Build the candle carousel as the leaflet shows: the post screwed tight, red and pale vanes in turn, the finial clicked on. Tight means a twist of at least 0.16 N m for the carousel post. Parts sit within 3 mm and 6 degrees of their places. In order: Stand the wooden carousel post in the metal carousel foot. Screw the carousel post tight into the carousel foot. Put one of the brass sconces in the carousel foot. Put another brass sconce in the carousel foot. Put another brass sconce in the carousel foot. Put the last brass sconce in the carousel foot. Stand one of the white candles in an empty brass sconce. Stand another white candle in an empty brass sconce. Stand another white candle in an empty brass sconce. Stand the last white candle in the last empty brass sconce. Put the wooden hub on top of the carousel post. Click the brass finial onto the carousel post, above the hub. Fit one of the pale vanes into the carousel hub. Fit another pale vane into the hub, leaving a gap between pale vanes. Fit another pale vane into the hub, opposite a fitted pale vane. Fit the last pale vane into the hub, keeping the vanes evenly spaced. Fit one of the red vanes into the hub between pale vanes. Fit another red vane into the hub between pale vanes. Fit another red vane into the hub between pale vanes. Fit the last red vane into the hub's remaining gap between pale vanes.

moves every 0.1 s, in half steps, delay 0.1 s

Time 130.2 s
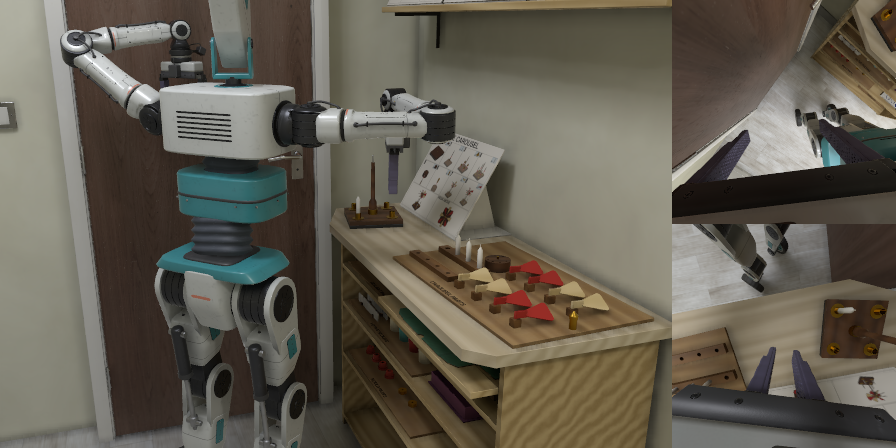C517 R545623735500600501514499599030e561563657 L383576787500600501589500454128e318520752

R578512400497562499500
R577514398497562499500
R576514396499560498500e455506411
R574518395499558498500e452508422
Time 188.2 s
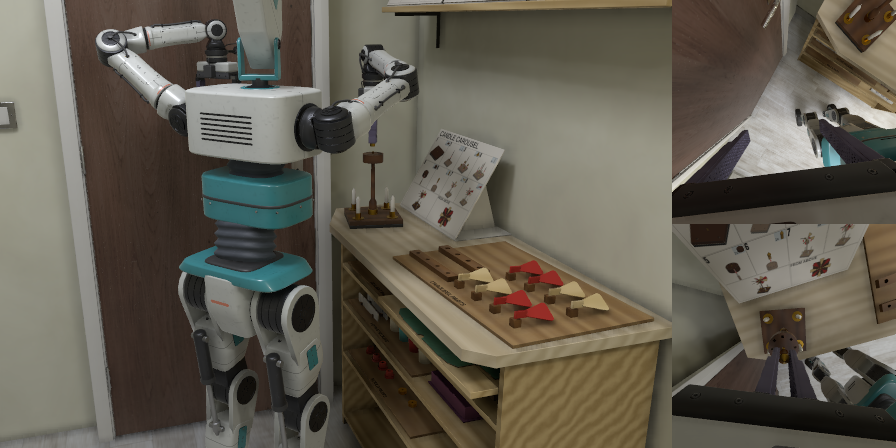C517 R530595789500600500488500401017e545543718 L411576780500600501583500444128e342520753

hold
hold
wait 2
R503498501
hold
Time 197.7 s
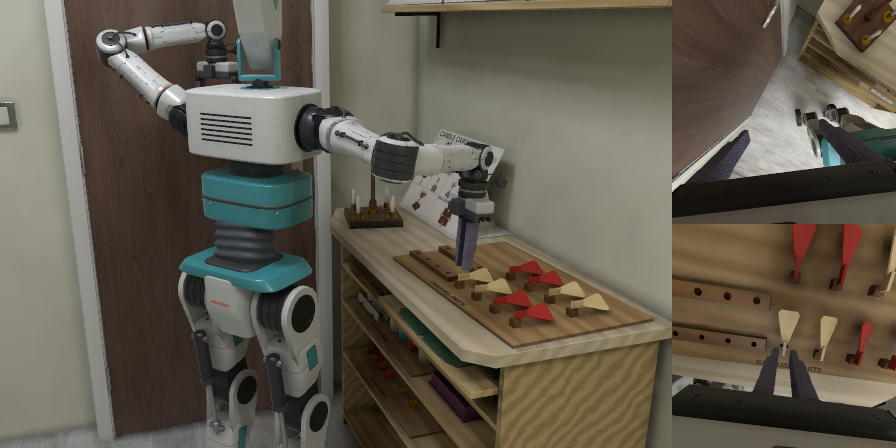C517 R578645639492600497535500406020e530568587 L411576780500600501583500444128e342520753

R503518501
R500524500
R498524501
R497518499
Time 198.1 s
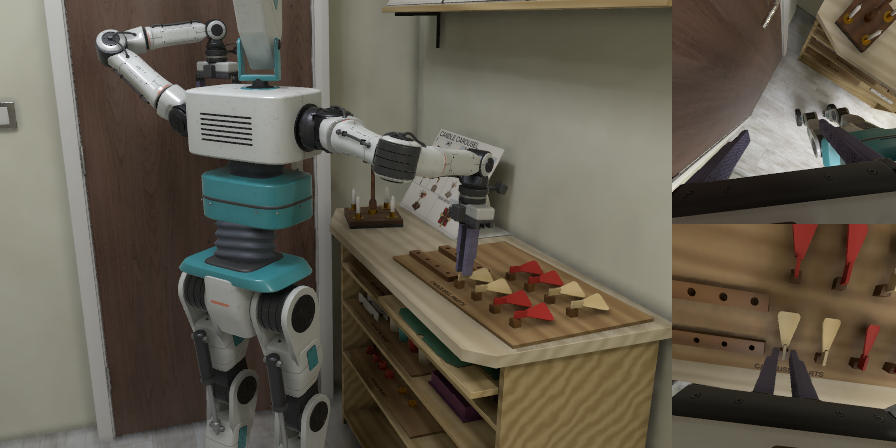C517 R578650639492600497535500406020e532568587 L411576780500600501583500444128e342520753

R500510500
R500506500
Re497508499
hold
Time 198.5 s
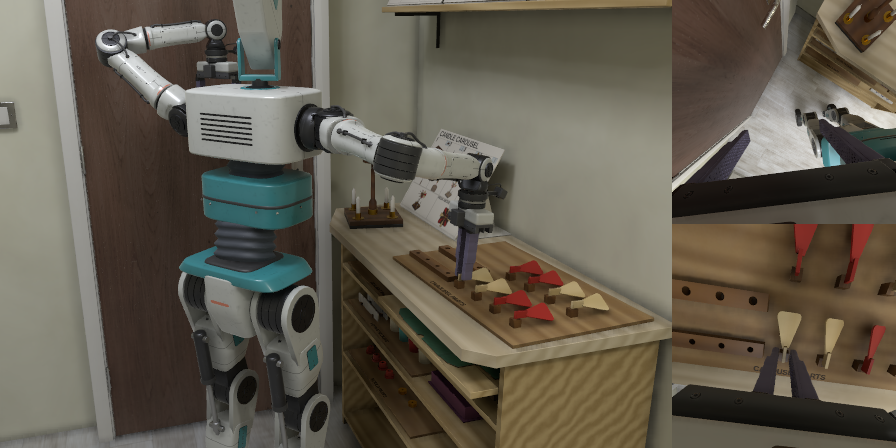C517 R578652639492600497535500406020e532568587 L411576780500600501583500444128e342520753

hold
R499500498500500500480
hold
hold
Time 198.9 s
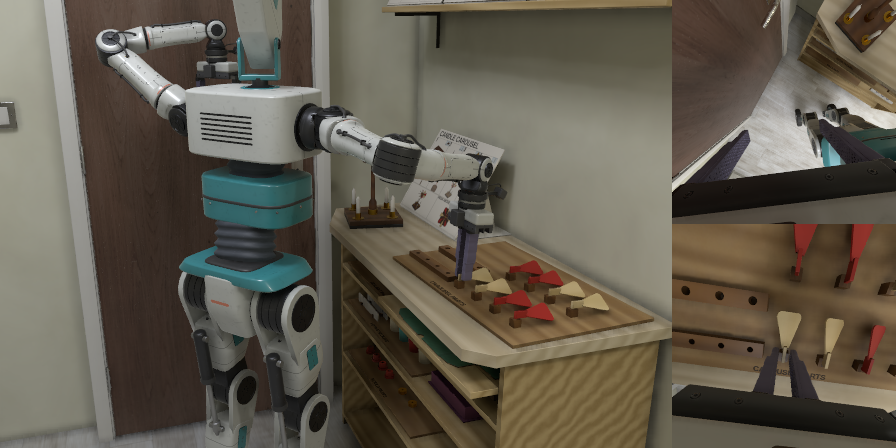C517 R578652639493600497535500406018e531569587 L411576780500600501583500444128e342520753

hold
hold
hold
R500484500
R500466500
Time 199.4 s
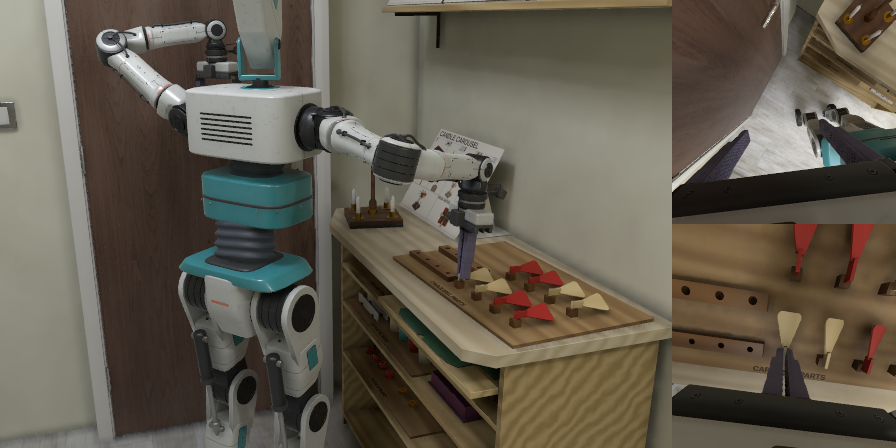C517 R578651639493600497535500406005e531569587 L411576780500600501583500444128e342520753

R501456502
R500454509
R494458535e517502507
R485462567e536506517
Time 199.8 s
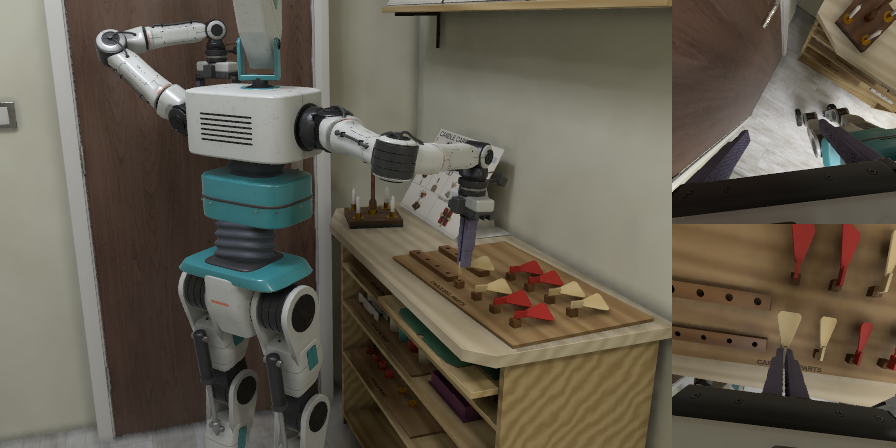C517 R578641640493600497535500406005e532568587 L411576780500600501583500444128e342520753

R477464598500502500500e563502533
R472464621500504500500e583496549
R469466630502506499500e595492563
R466466629502508499500
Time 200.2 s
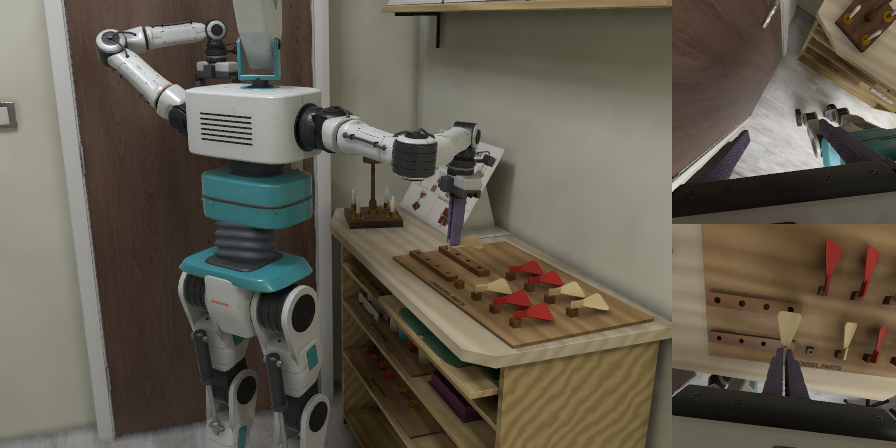C517 R572633663494600497533499406005e549567598 L411576780500600501583500444128e342520752

R464464628502508499500
R466460629502508499500
R466460624502508499500e577476615
R464458623501508497500
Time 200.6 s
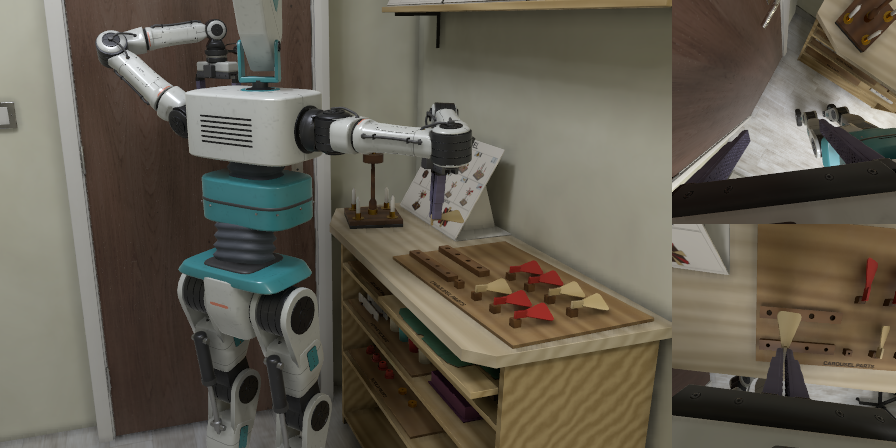C517 R565626688495600497528499404005e565565615 L411576780500600501583500444128e342521752

R466456624503508496500
R466458624504508498500
R469454625504506498500
R470452622502506499500
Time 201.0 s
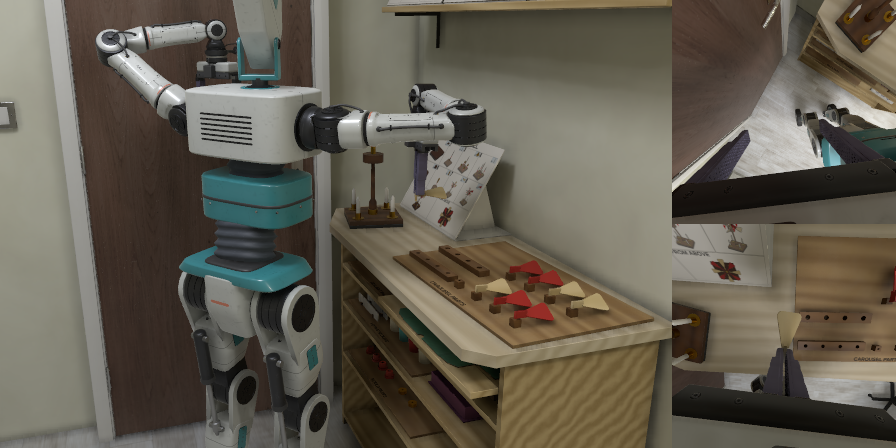C517 R557615718497600498522499402005e577557652 L411576780500600501583501444128e342520753

R470452622502508499500
R470454622503508496500e481462623
R470454622503506496500
R469456625503506496500
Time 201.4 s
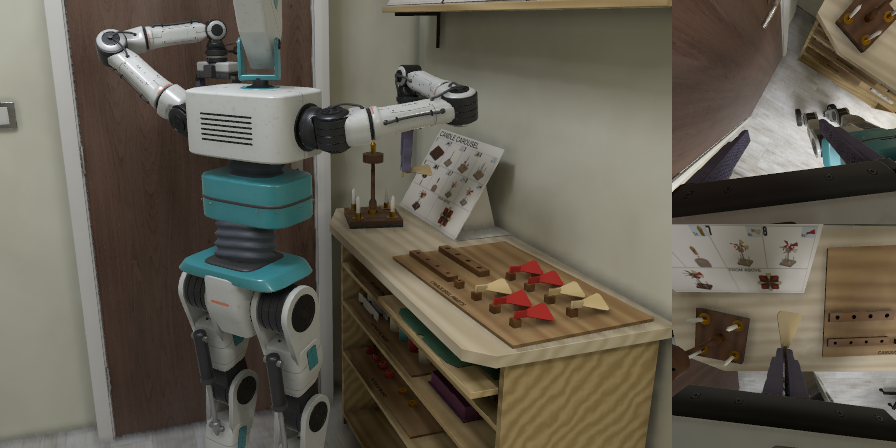C517 R549605745498600498516498401005e573549680 L411576780500600501583501444128e342520753

R469456625503508496500
R472458621503506496500
R477468607505504497500
R483480588
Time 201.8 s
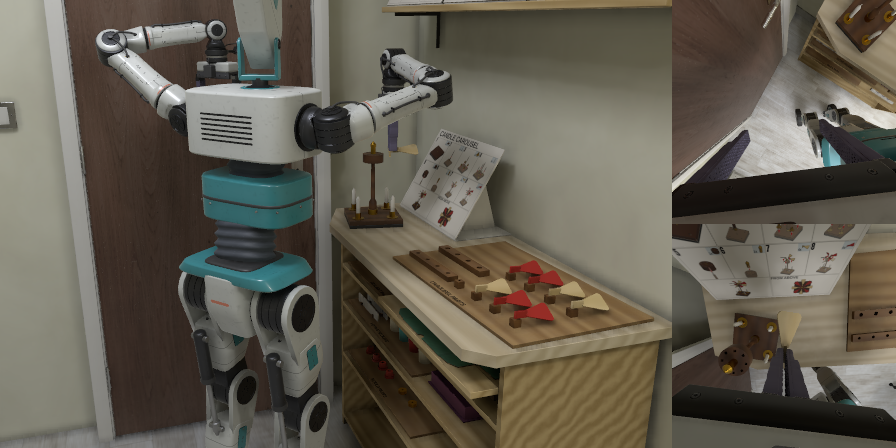C517 R543596769499600498512498401005e562544700 L411576781500600501583501444128e342520753

R491496559
R495508534
hold
hold
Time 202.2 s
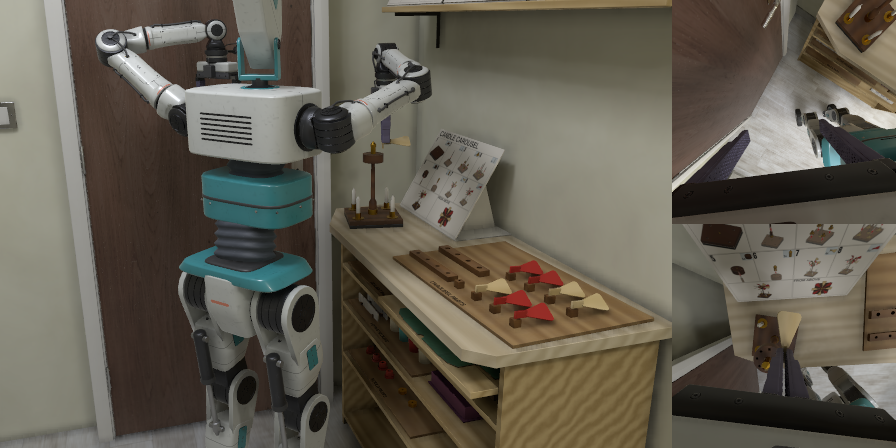C517 R539594783500600500511500401005e552543711 L411576781500600501583501444128e342520753

R502500499
hold
hold
hold
R501500506
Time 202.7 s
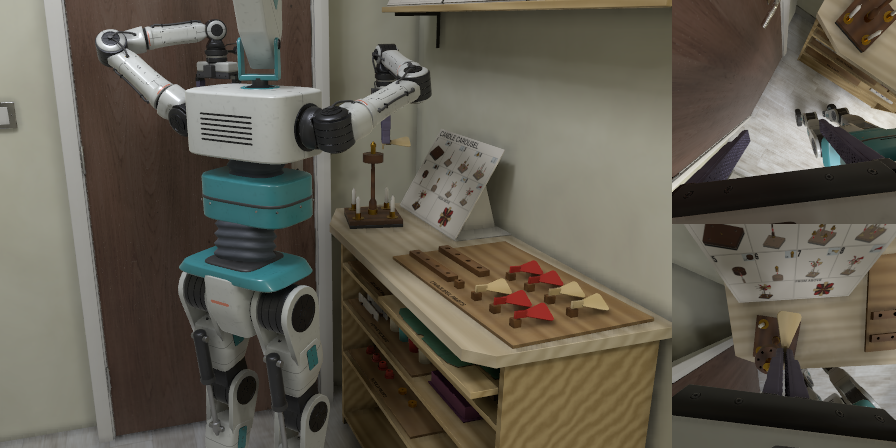C517 R540595783500600500511500401005e553543711 L411576780500600501583500444128e342520753

R500502513
R497504520
R496506522
R496510522
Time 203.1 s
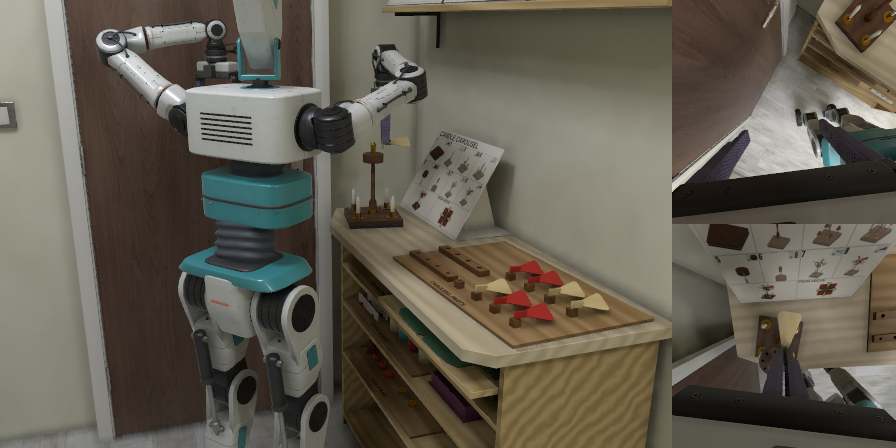C517 R539595787500600500511500401005e550544714 L411576780500600501583500444128e342520753

R497514520500502500500
R499514514
R499510507
R501506502
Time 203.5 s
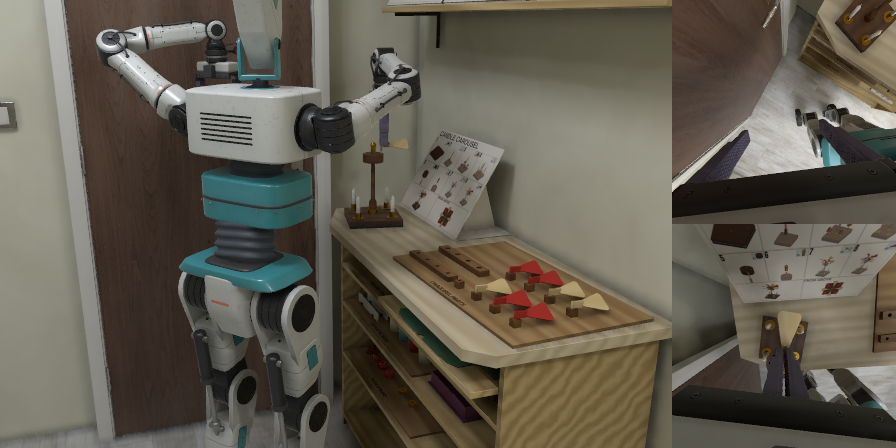C517 R539598790500600500510500401005e546545718 L411576781500600501583500444128e342520753

hold
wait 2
R499502498
R499504498
R500508500
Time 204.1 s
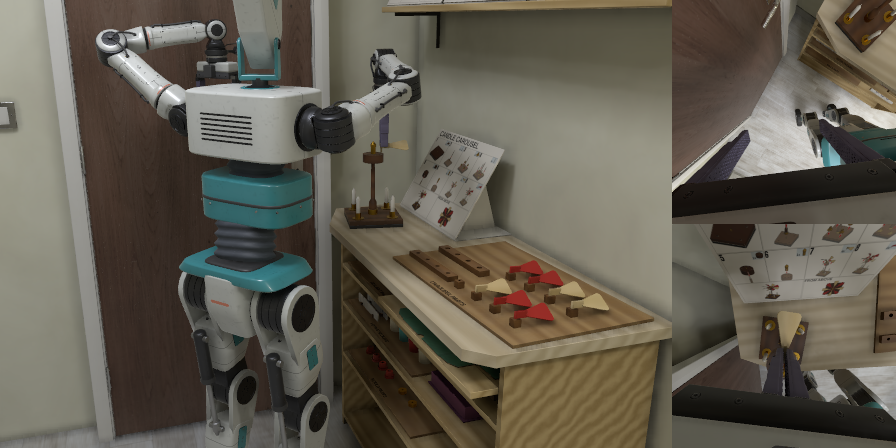C517 R539599790500600500510500401005e547546717 L411576780500600501583500444128e342520753

R502510499499498498500
R502510499
R500506500500500500500
R500504500
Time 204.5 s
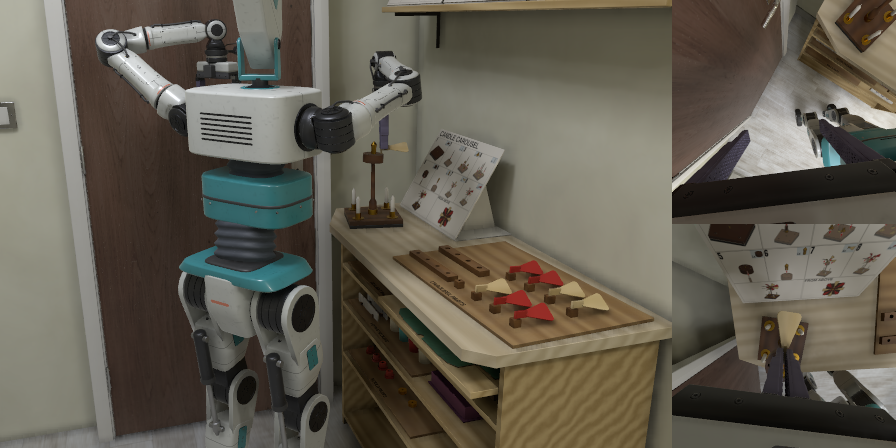C517 R539601790500600499511499401005e547546717 L411576780500600501583500444128e342520753

hold
hold
hold
R500506500
R500512500
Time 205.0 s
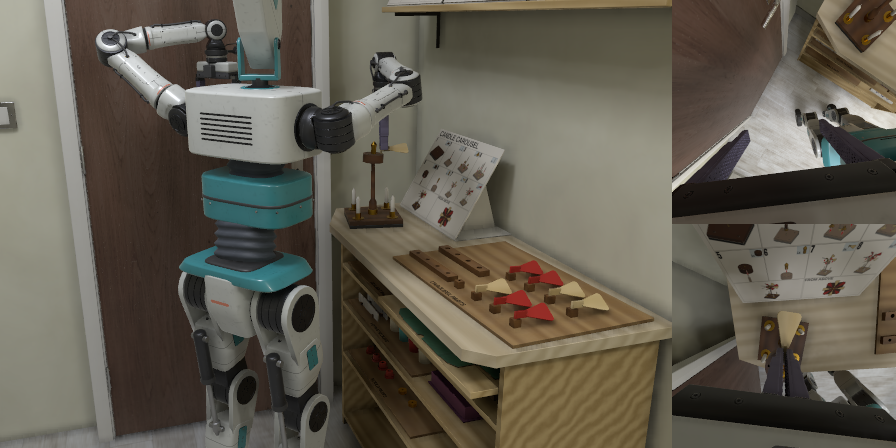C517 R539601790500600500511500401005e547547717 L411576780500600501583500444128e342520753

R500510500
R500506500
hold
hold
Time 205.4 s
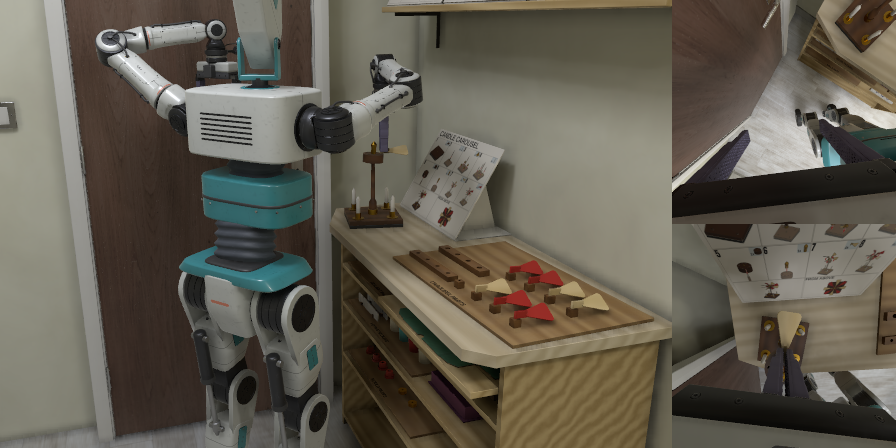C517 R539603790500600500511500401005e548547717 L411576780500600501583500444128e342520753

hold
R500502500500500500514
R500502500500500500505
hold
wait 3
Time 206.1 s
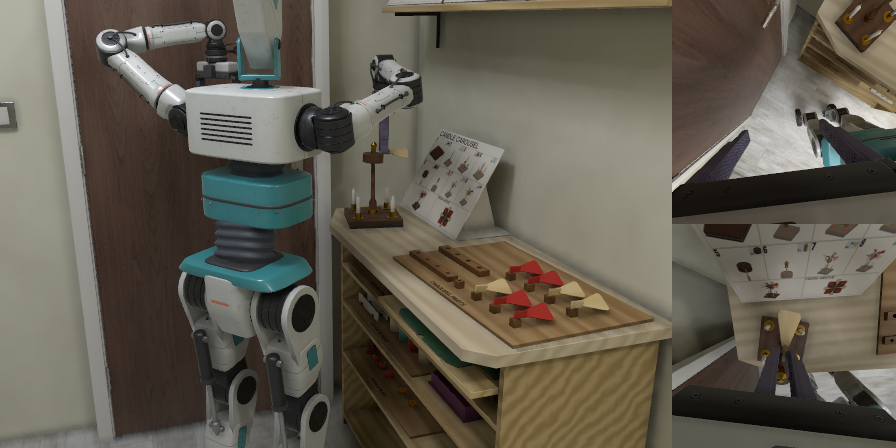C517 R538603790500600500511500401009e548548717 L411576780500600501583500444128e342520753

hold
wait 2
R498484501
R497468499
R499458498
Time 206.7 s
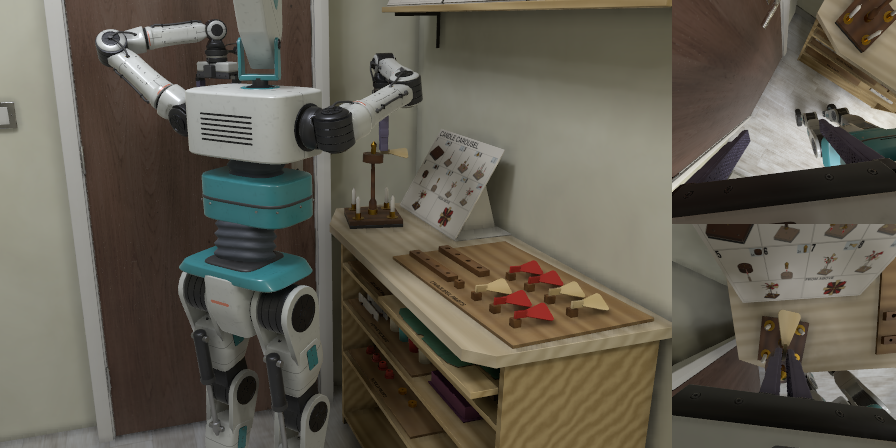C517 R538600790500600500511500401009e547546717 L411576780500600501583500444128e342520753

R503458494500500500511
R511476469
R517496443
R524518413500498500500
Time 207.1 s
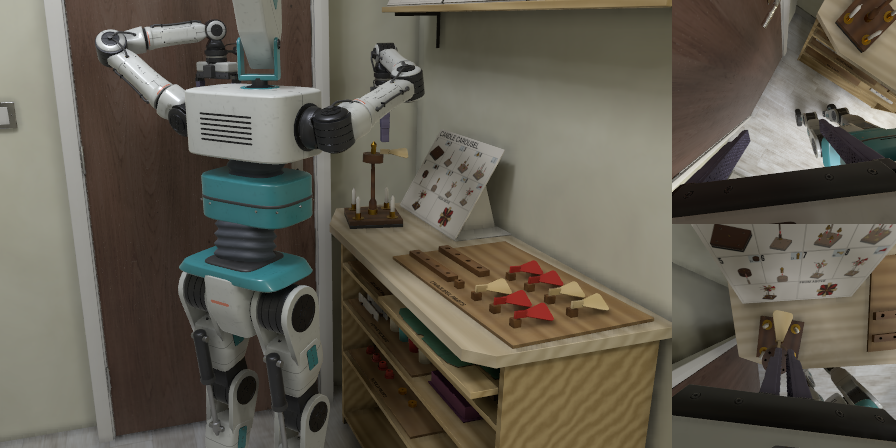C517 R540594785500600500511500401009e549543715 L411576781500600501583500444128e342520753

R528534390498496501500
R530542378497496504500
R531542375497494504500
R533540374497494504500
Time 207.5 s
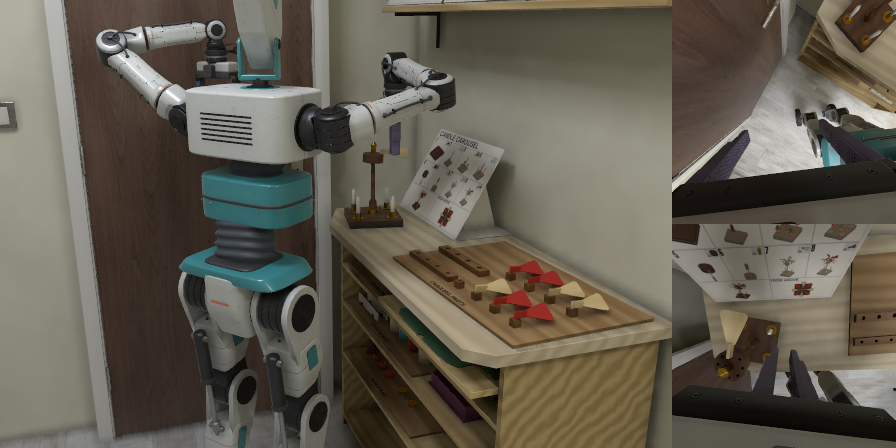C517 R547602758500600500514500401020e570548688 L411576780500600500583500444128e342520753

R534538376497494504500
R531540375497494504500e528524379
R528544374496494502500e518524375
R530542373496494502500
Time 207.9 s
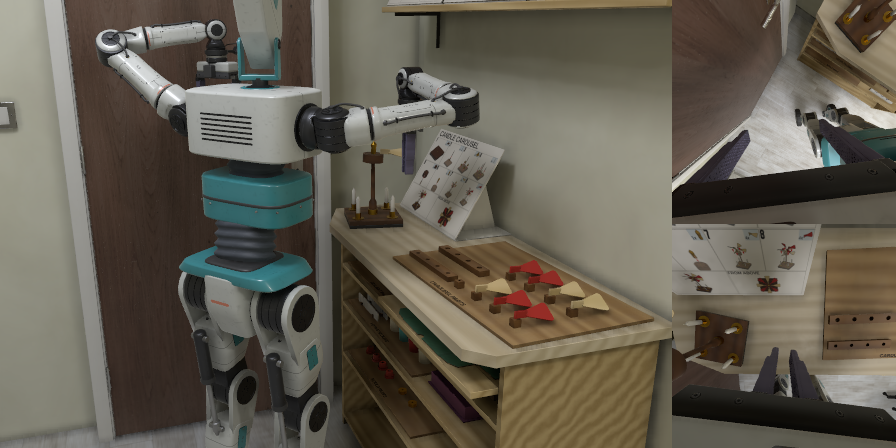C517 R554610734498600500518500402020e576553668 L411576780500600500583500444128e342520753

R531540370497494504500
R533540369497492504500
R534538369496492502500
R535536370496494502500
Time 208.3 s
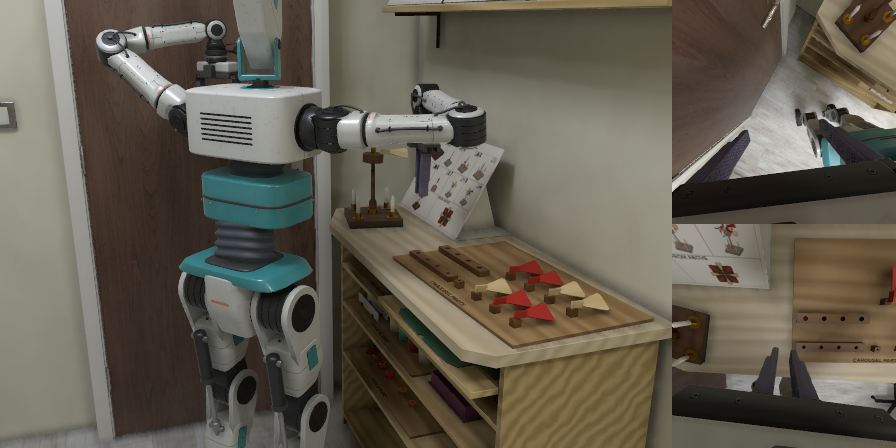C517 R561619706497600499523500403020e575560637 L411576780500600500583500444128e342520753

R534534371496494502500
R534534371496494502500
R535534370496494502500e410520394
R535534370499494503500e403522411
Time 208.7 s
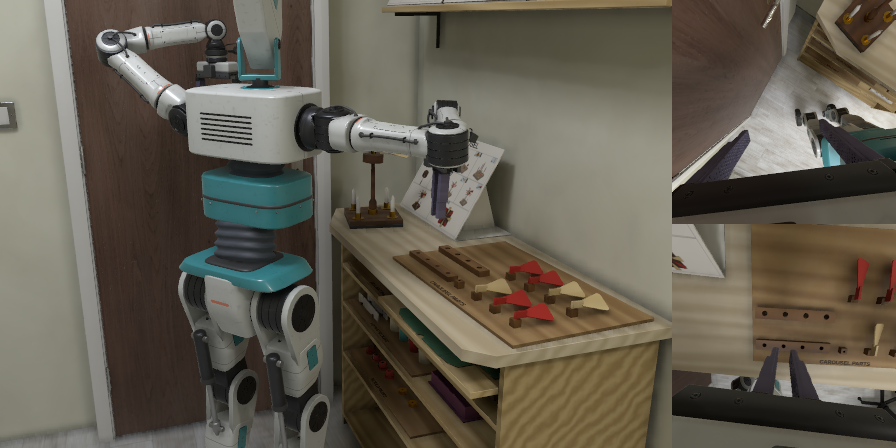C517 R569626678495600498527500404020e560565609 L411576780500600501583500444128e342520753

R535532373499494503500e407516427
R534528376498494501500e411510443
R534526376498494501500e420508456
R532528377498494501500e430500467
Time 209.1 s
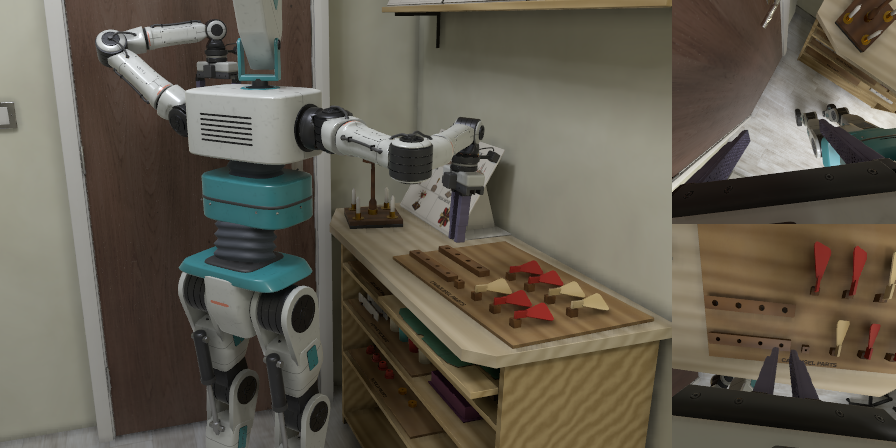C517 R576633650493600498532501405020e539569591 L411576780500600501583500444128e342520753

R529532380496494502500e441500475
R527532397497496499500e458500484
R525532419e470502491
R517526446497498499500e486504496
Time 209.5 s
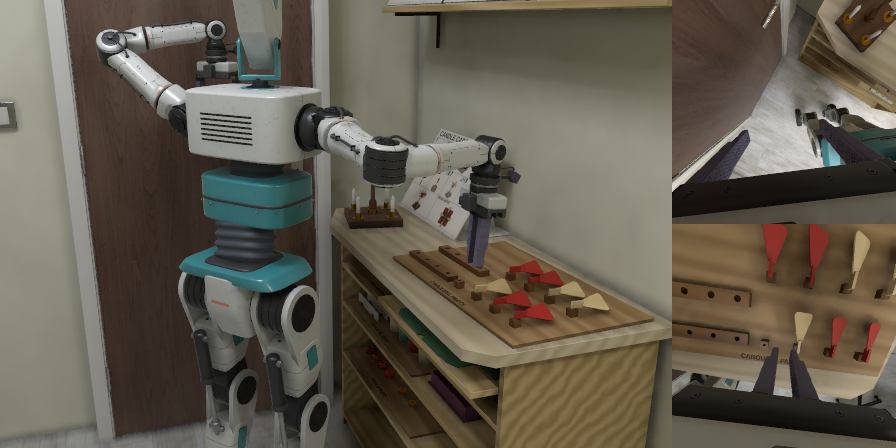C517 R583640626492600498535500406020e526570585 L411576780500600501583500444128e342520753

R508520473
R504512491
hold
hold
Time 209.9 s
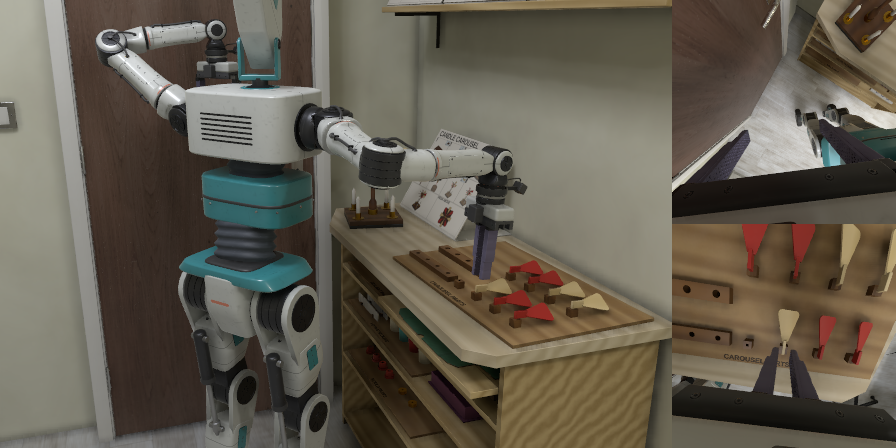C517 R585644620492600497536500407020e524570584 L411576780500600501583500444128e342520753

hold
hold
hold
R498500501
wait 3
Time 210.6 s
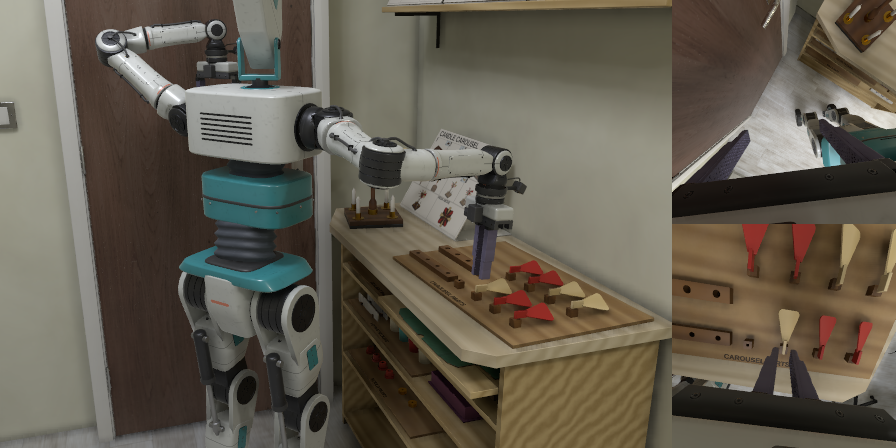C517 R584644620493600496536499407020e524570584 L411576780500600501583500444128e342520753

R502506499
R503516501503500501500
R503524501
R501528502
R500526500
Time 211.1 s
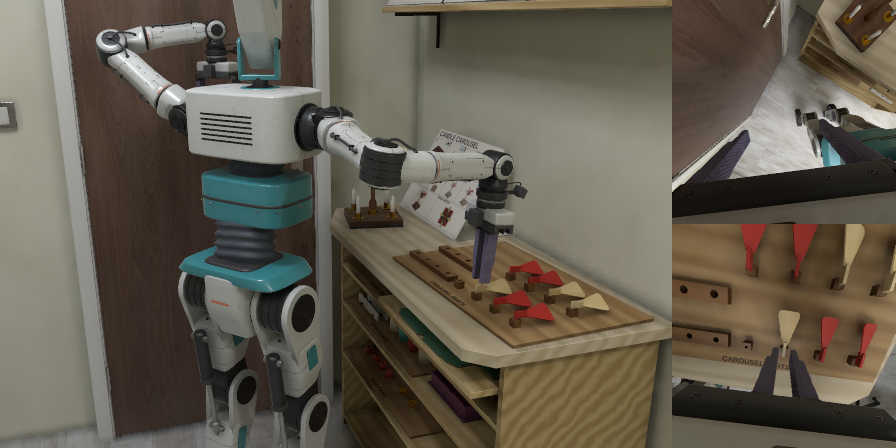C517 R585648620492600498535500407020e525571585 L411576780500600501583500444128e342520753

R500520500
R498512501
hold
R500502500
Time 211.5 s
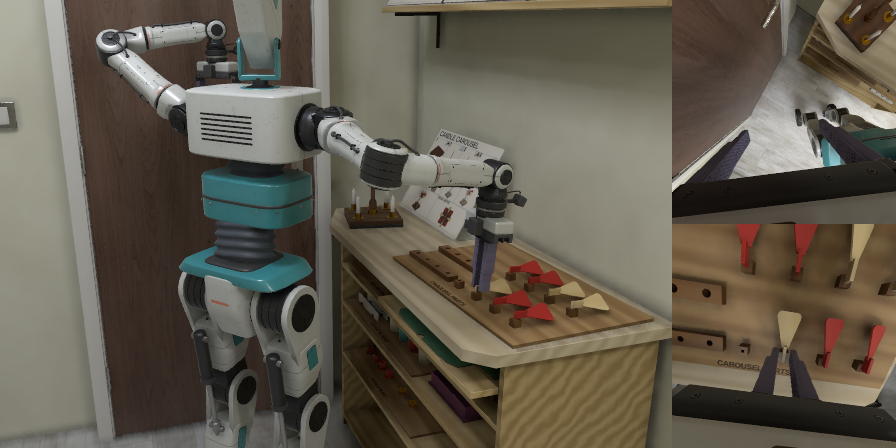C517 R585651621492600498536501407020e525571585 L411576780500600501583500444128e342520753

R499502498500500500480
hold
hold
hold
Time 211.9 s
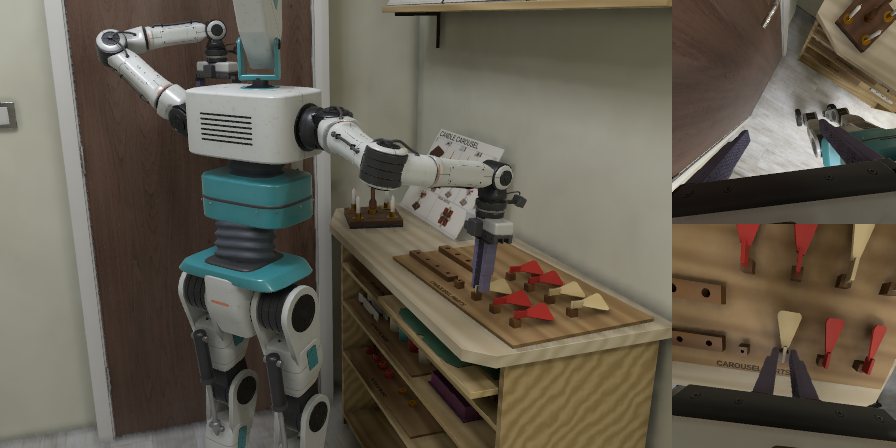C517 R584652620492600498536501407010e525571585 L411576780500600501583500444128e342520753

hold
hold
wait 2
R500484500e495504498
R501466502e495502498
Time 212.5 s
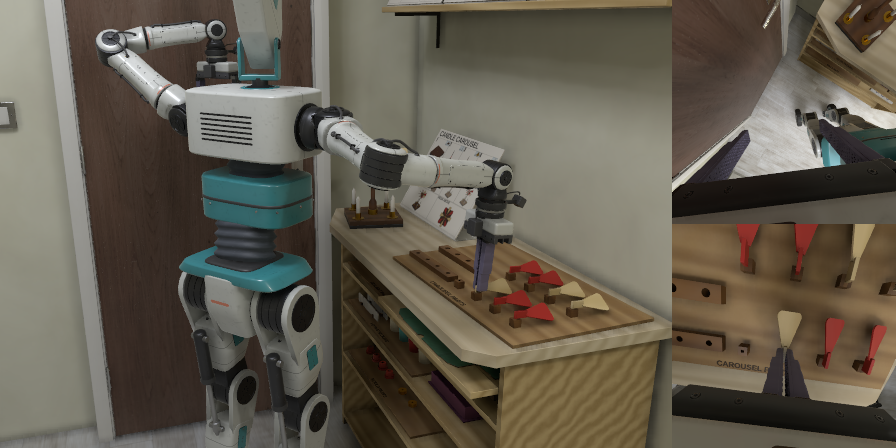C517 R584650620492600498536500407005e524571585 L411576780500600501583500444128e342520753

R500454504
R497452511
R490460537
R481470571500498500500e522498507
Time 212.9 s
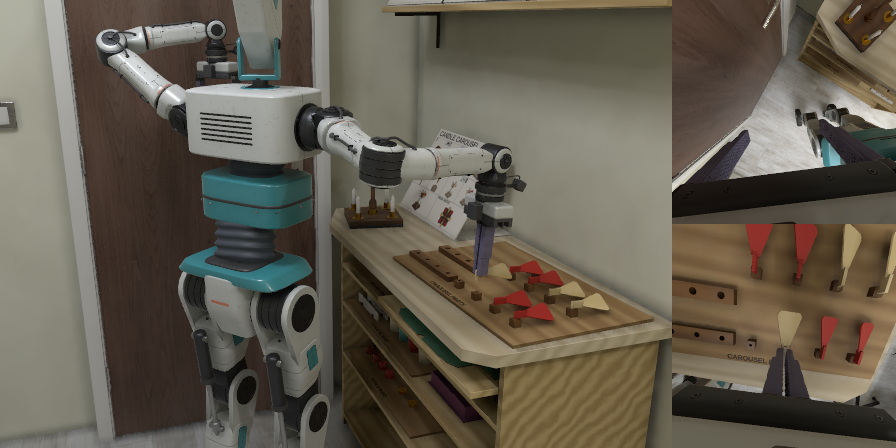C517 R584641622493600498535500406005e524570584 L411576780500600501583500444128e342520753

R473478603500490500500e540502515
R468480623503480501500e561498526
R466478631503474501500e573498536
R462476633503472501500e587496549
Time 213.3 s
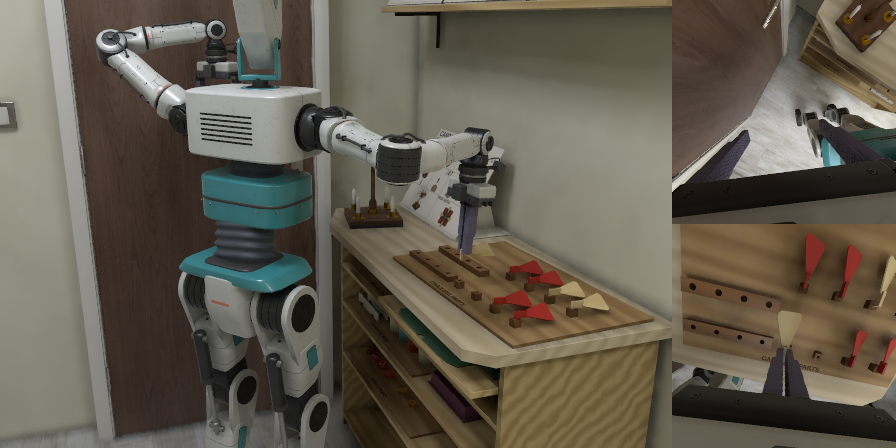C517 R578636646493600497545500411005e533569588 L411576780500600501583500444128e342520753

R465470634503470501500e594492561
R468466632503468501500e599488576
R469464634504468500500
R467464635504468500500
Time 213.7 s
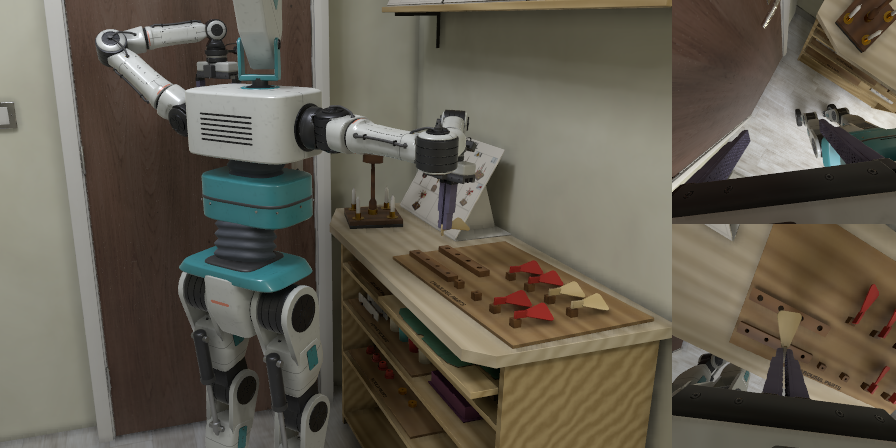C517 R569628679495600496567501426005e559566607 L411576780500600501583501444128e342520753

R466458633504468500500
R467454631503470501500
R469452630503470501500e554466632
R466452629504468500500e537462634
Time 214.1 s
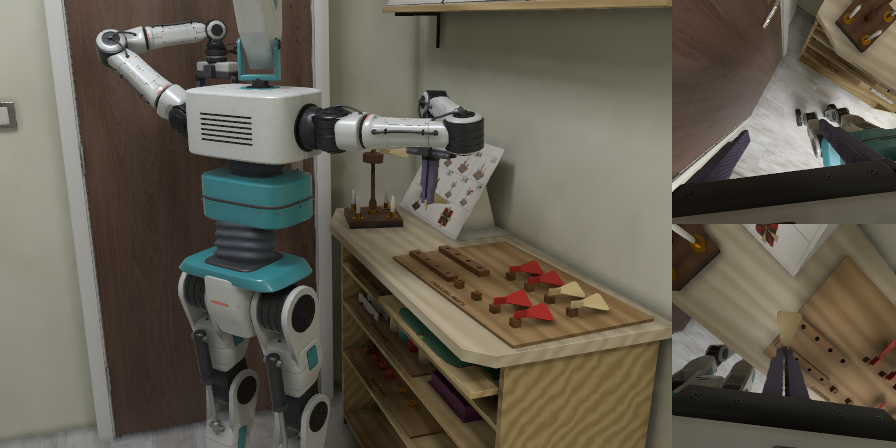C517 R562620705495600496581502441005e572562629 L411576780500600501583501444128e342520753

R466448629504468498500e522462635
R466444629504470498500e507462637
R466444629504470500500
R465446627504468498500
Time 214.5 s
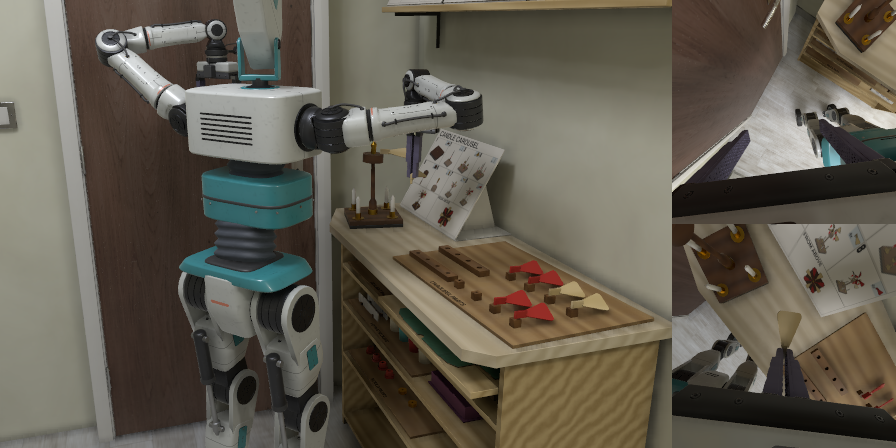C517 R554608733497600496593502462005e577553660 L411576780500600501583501444128e342520753

R466448624505468497500
R468448623505468497500
R468448623505468497500
R466450624504470498500
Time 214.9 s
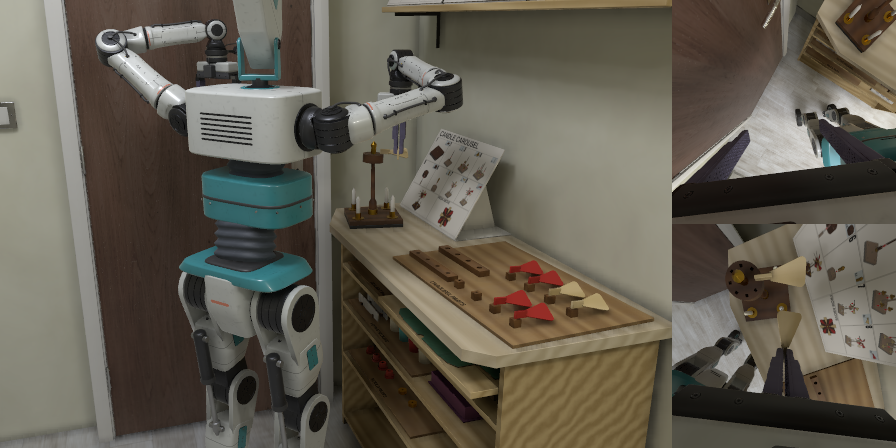C517 R545595764498600498599501489005e566545694 L411576780500600501583501444128e342520753

R470466622504472498500
R476484617504474495500
R481502605504482495500
R482518591505488497500
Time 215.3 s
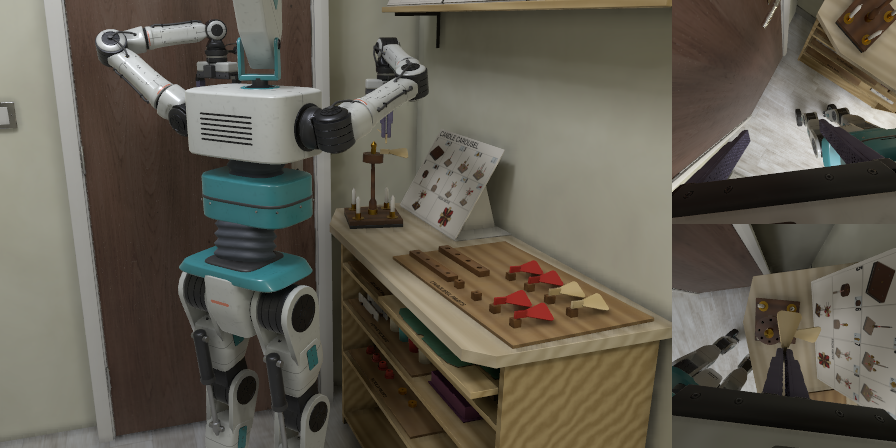C517 R538590789500600498600500507005e545542717 L411576781500600501583501444128e342520753

R488528567504494498500
R496526540
R503516519
R503508505502500499500
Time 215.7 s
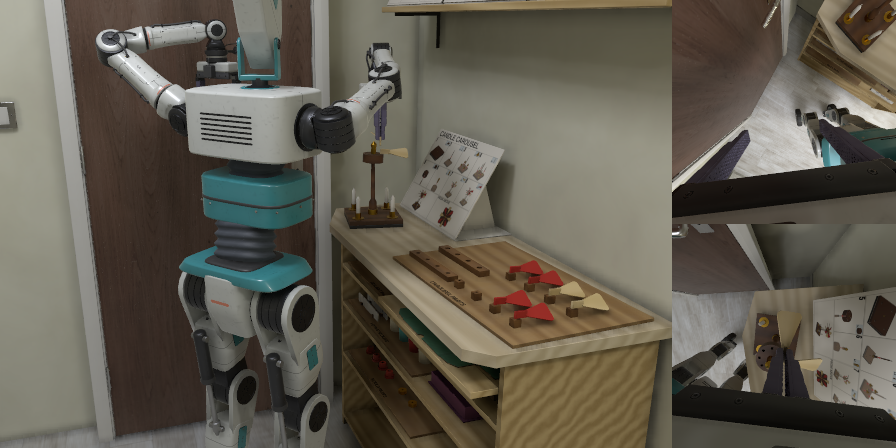C517 R536595799500600499599500510005e534544725 L411576781500600501583501444128e342520753

hold
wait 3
R502500499
hold
R502500499
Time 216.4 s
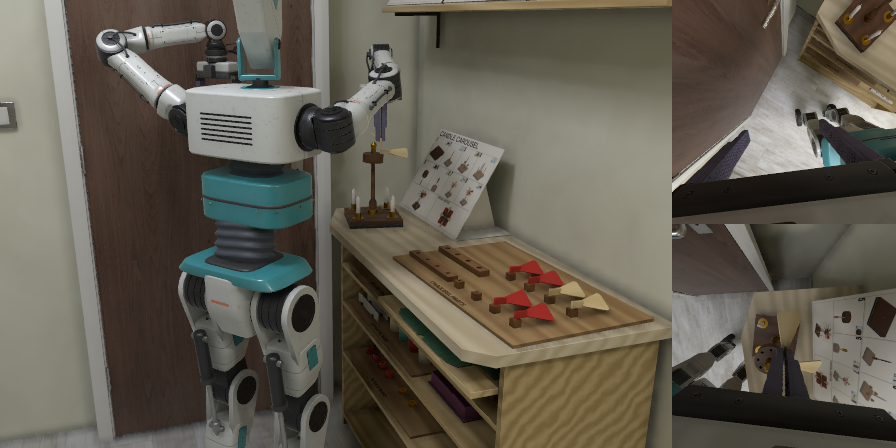C517 R536595799501600500599499510005e534545725 L411576780500600501583500444128e342520753

hold
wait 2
R494502501
R487502500
R479504500
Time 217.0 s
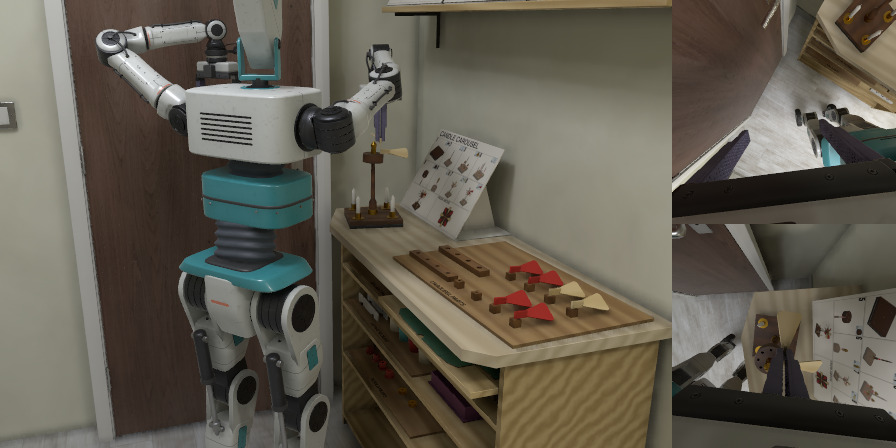C517 R535596799501600500599499510005e534545725 L411576780500600501583500444128e342520753

R477506499
R477510499501498502500
R479512500
R487512500
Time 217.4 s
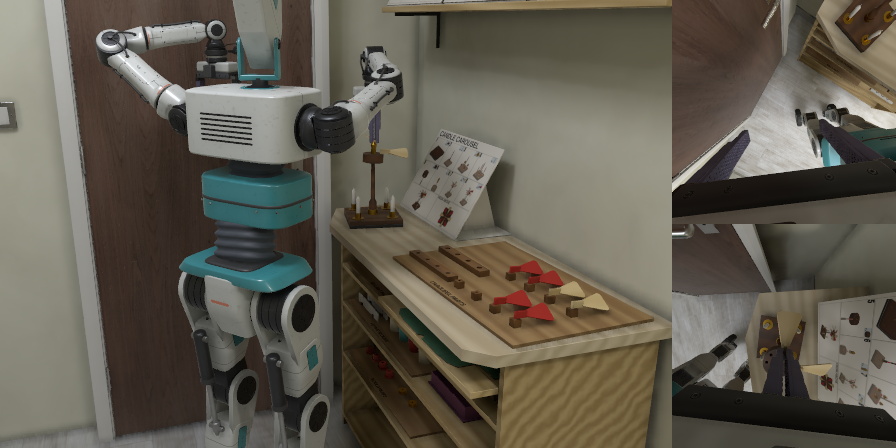C517 R530598799500600500599500511005e536546725 L411576780500600501583500444128e342520753

R495508498
hold
R500500500
hold
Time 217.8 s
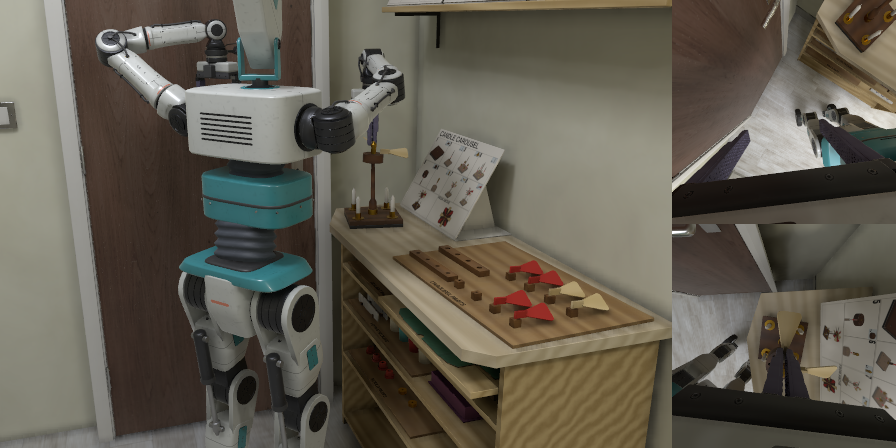C517 R529599799500600500599500511005e536546724 L411576780500600501583500444128e342520753

hold
R500502500
R500506500
R502510499
R502512499
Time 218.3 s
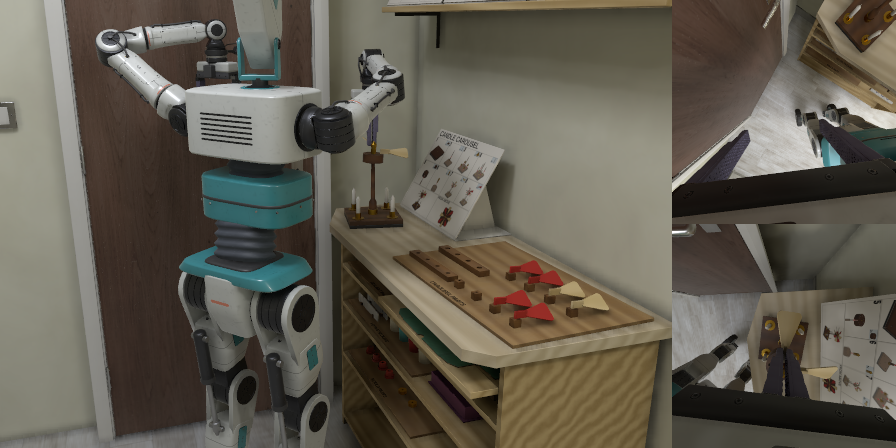C517 R529599799500600500599500511005e536546724 L411576780500600501583500444128e342520753

R500510500
R500508500
hold
hold
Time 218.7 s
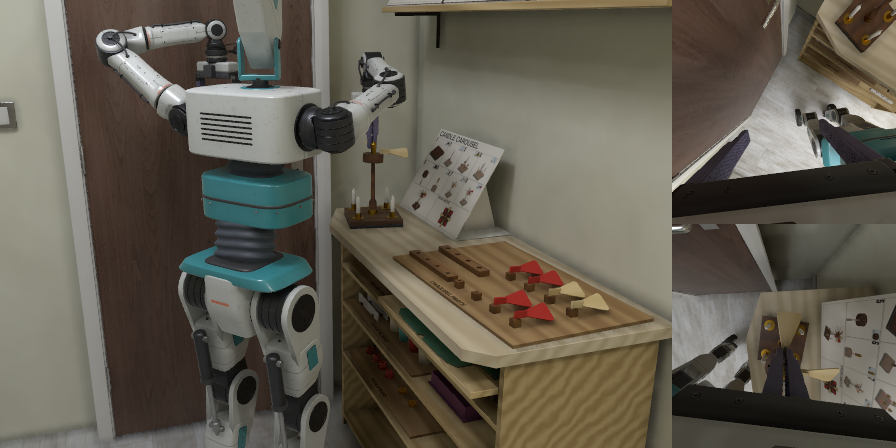C517 R529601799500600500599500511005e537547724 L411576780500600501583500444128e342520753

hold
hold
hold
R498500501
hold
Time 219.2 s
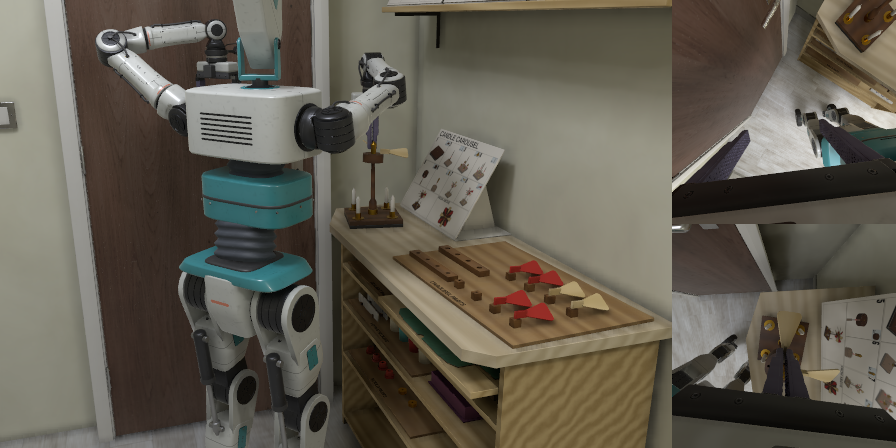C517 R529602799500600500599500511005e537548724 L411576780500600501583500444128e342520753

hold
hold
R500504500
R500510500
R500510500
